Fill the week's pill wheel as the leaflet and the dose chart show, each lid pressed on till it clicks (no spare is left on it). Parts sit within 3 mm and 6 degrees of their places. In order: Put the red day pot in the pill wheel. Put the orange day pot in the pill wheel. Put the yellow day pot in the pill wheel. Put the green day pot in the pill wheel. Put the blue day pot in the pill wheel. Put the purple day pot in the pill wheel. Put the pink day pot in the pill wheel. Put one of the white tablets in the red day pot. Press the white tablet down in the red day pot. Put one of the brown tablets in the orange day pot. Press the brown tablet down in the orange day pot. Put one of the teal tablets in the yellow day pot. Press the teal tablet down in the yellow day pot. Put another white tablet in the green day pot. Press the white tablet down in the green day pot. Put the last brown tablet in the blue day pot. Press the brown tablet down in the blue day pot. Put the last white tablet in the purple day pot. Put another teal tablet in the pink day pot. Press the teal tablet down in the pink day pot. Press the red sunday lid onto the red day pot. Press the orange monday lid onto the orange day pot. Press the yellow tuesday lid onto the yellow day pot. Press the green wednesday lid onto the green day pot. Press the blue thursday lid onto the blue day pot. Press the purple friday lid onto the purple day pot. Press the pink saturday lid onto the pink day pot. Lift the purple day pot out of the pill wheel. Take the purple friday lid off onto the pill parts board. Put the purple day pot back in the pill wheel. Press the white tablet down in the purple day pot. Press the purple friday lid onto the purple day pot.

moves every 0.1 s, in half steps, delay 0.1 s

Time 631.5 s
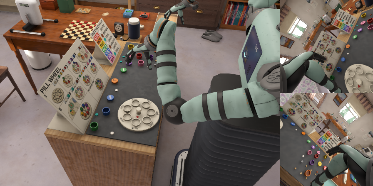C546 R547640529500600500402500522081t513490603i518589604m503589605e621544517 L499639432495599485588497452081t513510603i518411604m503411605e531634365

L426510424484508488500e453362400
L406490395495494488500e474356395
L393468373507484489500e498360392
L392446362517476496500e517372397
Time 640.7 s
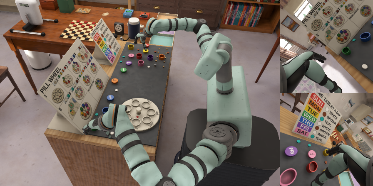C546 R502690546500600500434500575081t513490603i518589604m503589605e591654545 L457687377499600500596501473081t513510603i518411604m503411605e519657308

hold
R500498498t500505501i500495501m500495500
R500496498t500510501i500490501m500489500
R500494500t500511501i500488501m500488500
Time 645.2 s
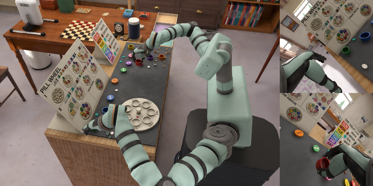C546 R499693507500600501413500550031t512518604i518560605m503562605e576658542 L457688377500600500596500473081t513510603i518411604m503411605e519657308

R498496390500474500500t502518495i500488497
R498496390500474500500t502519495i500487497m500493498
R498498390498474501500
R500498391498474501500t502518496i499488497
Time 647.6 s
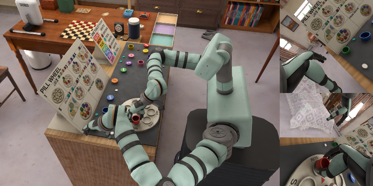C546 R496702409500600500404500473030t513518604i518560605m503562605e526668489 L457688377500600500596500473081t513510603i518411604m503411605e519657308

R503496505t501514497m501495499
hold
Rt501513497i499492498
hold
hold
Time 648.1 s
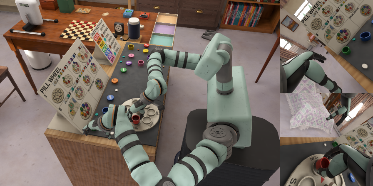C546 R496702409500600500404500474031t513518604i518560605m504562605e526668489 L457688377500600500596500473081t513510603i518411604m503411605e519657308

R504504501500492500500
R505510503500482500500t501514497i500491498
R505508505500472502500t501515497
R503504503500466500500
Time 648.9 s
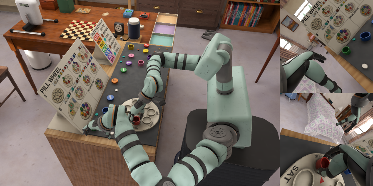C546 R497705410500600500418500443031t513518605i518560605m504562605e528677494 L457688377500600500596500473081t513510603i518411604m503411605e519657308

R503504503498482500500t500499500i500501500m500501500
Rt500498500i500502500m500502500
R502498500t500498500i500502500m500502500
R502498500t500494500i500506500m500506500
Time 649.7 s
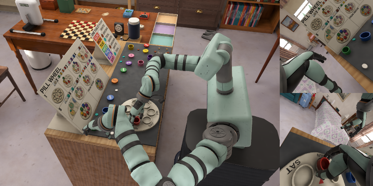C546 R497706410500600500427500432045t513511605i518568606m504568605e529680496 L457688377500600500596500473081t513510603i518411604m503411605e519657308

R503474503e499494498
R502466509500502500500
R500466516500506500500
R500468533500512500500
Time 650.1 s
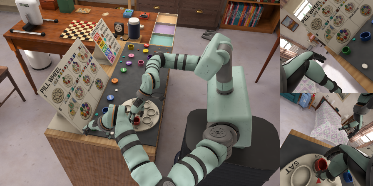C546 R497702410500600500427500432046t513510605i518568606m504568605e528678496 L457688377500600500596500473081t513510603i518411604m503411605e519657308

R500470549500516500500
R500476568500522502500
R501486581500530500500
R502492591502534500500
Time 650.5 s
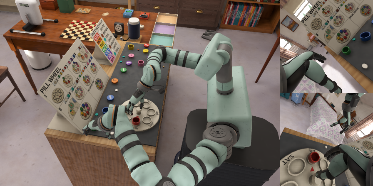C546 R496696421500600499419499442046t513510605i518568606m504568605e531673504 L457688377500600500596500473081t513510603i518411604m503411605e519657308

R503496597502536500500
R507498598500536498500e546492563
R509498599500536498500e551492562
R513498598500536500500e554488557
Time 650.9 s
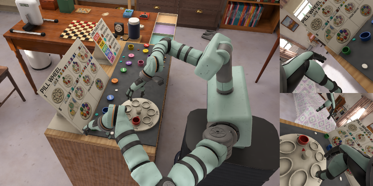C546 R496696441500600499406500465046t513510605i518568606m504568605e540669519 L457688377500600500596500473081t513510603i518411604m503411605e519657308

R515496598502538500500e557486553
R517496597502538499500
R520498595500536498500
R522500594500536498500
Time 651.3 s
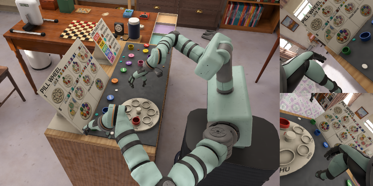C546 R499695463499600500400499492046t513510605i518568606m504568605e554665531 L457688377500600500596500473081t513510603i518411604m503411605e519657308

R524498594502538499500
R527498593502538500500
R529498592500536500500
R533496591500536498500
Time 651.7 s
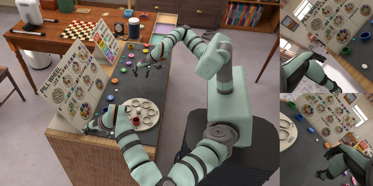C546 R504696483500600500402500520046t513510605i518568606m504568605e569661540 L457688377500600500596500473081t513510603i518411604m503411605e519657308

R536496589502538499500
R538496588502538500500
R540498588500536500500
R543498587500536498500
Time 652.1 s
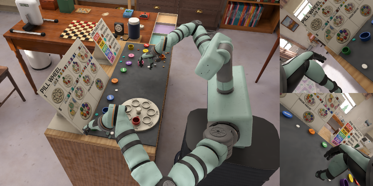C546 R511696503500600500412500547046t513510605i518568606m504568605e586656544 L457688377500600500596500473081t513510603i518411604m503411605e519657308

R547496586502538499500
R549496584502538500500
R550498582500536500500
R552504581500534498500
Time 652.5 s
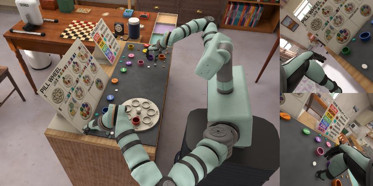C546 R521696522500600500428500570046t513510605i518568606m504568605e603649544 L457688377500600500596500473081t513510603i518411604m503411605e519657308

R553510577502534499500
R548516565502530500500
R539520553500524500500
R532520539500518498500
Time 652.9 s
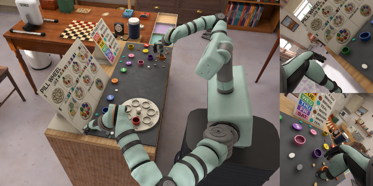C546 R531698539500600500448500585046t513510605i518568606m504568605e616643540 L457688377500600500596500473081t513510603i518411604m503411605e519657308

R522518526500514498500
R513512514
R507506504502502500500
hold
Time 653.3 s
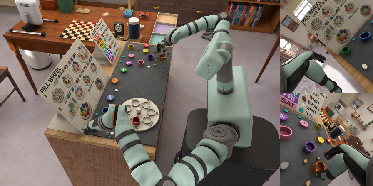C546 R536703546500600500457501590046t513510605i518568606m504568605e618641538 L457688377500600500596500473081t513510603i518411604m503411605e519657308

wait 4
R500496498
hold
R500498498
hold
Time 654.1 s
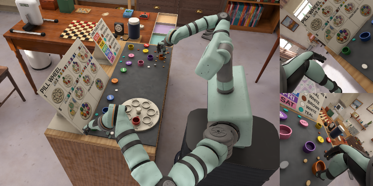C546 R536703546500600500457500590046t513510605i518568606m504568605e618641539 L457688377500600500596500473081t513510603i518411604m503411605e519657308

hold
R506512499
R508528500t500504500i500497500m500497500
R506526499t500507500i500495500m500495500
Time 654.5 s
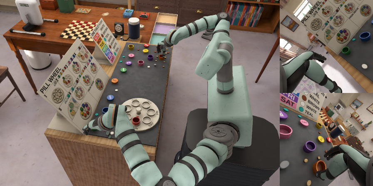C546 R537706546500600500457500590046t513510605i518568606m504568605e618642539 L457688377500600500596500473081t513510603i518411604m503411605e519657308

R504516499m500495500
R502506499t500505500i500494500m500495500
Rt500504499i500497499m500498499
Rt502519495i499487497m500493498
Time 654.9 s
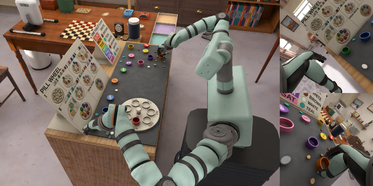C546 R537709546500600500457500590034t513516605i518563606m504563606e617642539 L457688377500600500596500473081t513510603i518411604m503411605e519657308

Rt503533487i499479493m500489496
R502494500t504537484i499476492m500487496
R500484498t503534486m500486496
R498472493t503531488i499478493m501487496
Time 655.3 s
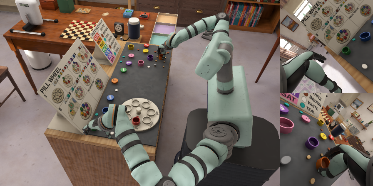C546 R537709546500600500457500590030t513520604i518561605m503562605e617642539 L457688377500600500596500473081t513510603i518411604m503411605e519657308

R490464481500496500500t502527490i498481494m501488496
R481462469500492500500t502522493i498485496m501491498
R470464454500488500500t501515496i499489498m501494499
R459470439500486500500t500511498i500492499m501495499
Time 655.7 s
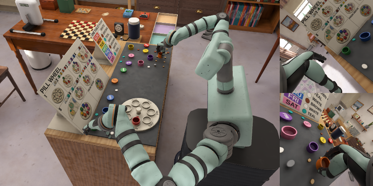C546 R534702542500600501454500589030t513519604i518561605m503562605e616642539 L457688377500600500596500473081t513510603i518411604m503411605e519657308

R451478424500482500500t500508499i500494499m500496499
R447484413498480501500t500506499i499495499m500497499
R447490407498478501500i499496499e402546515
R447496405500478500500t501511498i499494499m500496499
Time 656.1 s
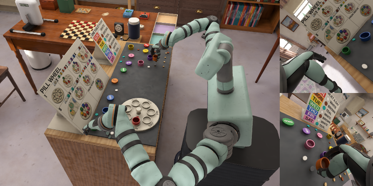C546 R524698526500600500443500582032t512517605i518561605m503562605e603650544 L457688377500600500596500473081t513510603i518411604m503411605e519657308

R448496401502478500500t501516496i499491498m500494498
R452498402500478500500t502520495i499488497m501493498
R454498400500476502500t502521494i500487497m501492498
R456496401500476502500i500486497
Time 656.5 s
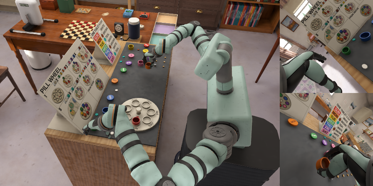C546 R512698505501600500430500572031t513518604i518561605m503562605e579658543 L457688377500600500596500473081t513510603i518411604m503411605e518657308

R458496401498478501500t501521494
R461498400498478500500i499487497
R463498398500478500500t501519495i499488497
R464496396500478502500t501517496i499489497e418516439
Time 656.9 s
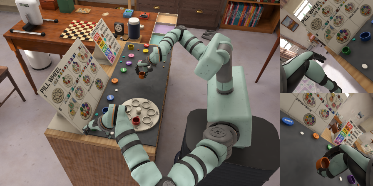C546 R503698483501600500419500559030t512518604i519560605m504562605e558660534 L457688377500600500596500473081t513510603i518411604m503411605e519657308

R466496397498478501500t501516496i499490497m500493498e426520434
R470498398498478501500t501514497i499491498e432520432
R471498398498478501500i499492498m500494498e438520427
R472498396498478501500e444522425
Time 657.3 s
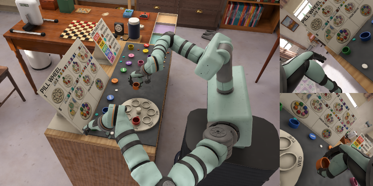C546 R495698460500600501410500544031t512518604i518560605m503562605e541662519 L457688377500600500596500473081t513510603i518411604m503411605e519657308

R474496395498478501500m501494499e450524420
R478498398500478502500t502515497e458526420
R482502405500478502500t502516496i499491498e465528423
R484504414498482501500e474530432
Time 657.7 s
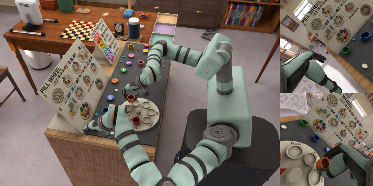C546 R489698436501600501404500529031t512518604i518560605m504562605e530665500 L457688377500600500596500473081t513510603i518411604m503411605e519657308

R488510431498486501500t501515496
R492512449498488501500
R497512468498492501500t501516496i499490498m500493498
R500510484498496501500t501518496i499489498
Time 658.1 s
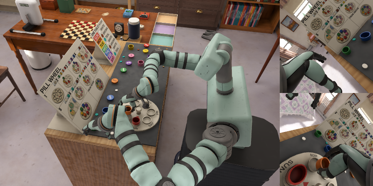C546 R486700420500600501401500517031t513518604i518560605m504562605e525669487 L457688377500600500596500473081t513510603i518411604m503411605e519657308

R499506494t501514497i499492498m500494498
R502502500
hold
Ri500492499
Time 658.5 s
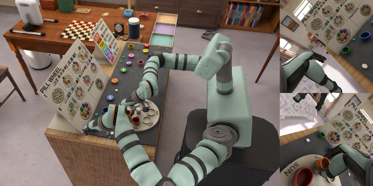C546 R485702417500600500401500515031t513518604i517561605m503562605e525671485 L457688377500600500596500473081t513510603i518411604m503411605e519657308

hold
hold
hold
hold
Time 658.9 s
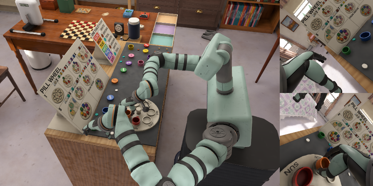C546 R485702418500600500401500515031t513518604i518561606m503562605e525671486 L457688377500600500596500473081t513510603i518411604m503411605e519657308

R503496503t500513497
Rt500512498m501495499
R503498503i499493499
hold
Rt500512498m500495499
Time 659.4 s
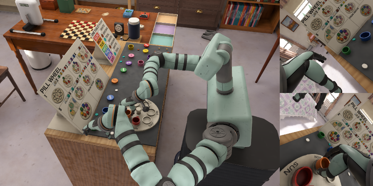C546 R485702418500600500401500515031t513517604i518560606m504562605e525672486 L457688377500600500596500473081t513510603i518411604m503411605e519657308

R502496500500498500500t500510498i500494499
R502502500500490500500i500495499m500496499
R503508503500482500500t500509499
R503508503500474500500t500508499
